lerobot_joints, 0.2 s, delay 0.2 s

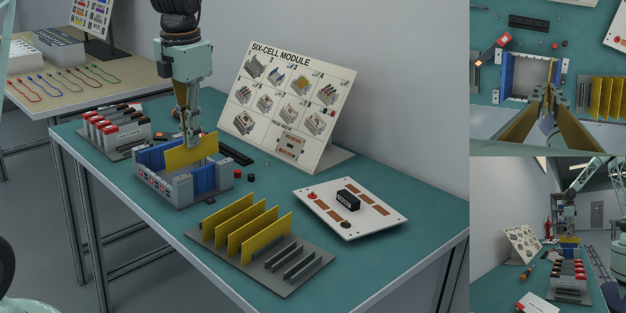R joints 68 17 119 -3 42 23, 247 -564 154, -2 -5 -100, -100 -4 2, 2. Torso joints 10. Camera -680 3 668, 71 -53 -46, -60 -80 0
{"j1.pos": 67.7, "j2.pos": 16.6, "j3.pos": 119.1, "j4.pos": -3.2, "j5.pos": 41.8, "j6.pos": 22.5, "grip.pos": 1, "t1.pos": 9.7}

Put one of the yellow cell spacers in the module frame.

{"j1.pos": 68.1, "j2.pos": 18.1, "j3.pos": 120.9, "j4.pos": -2.0, "j5.pos": 37.9, "j6.pos": 21.6, "grip.pos": 0, "t1.pos": 9.8}
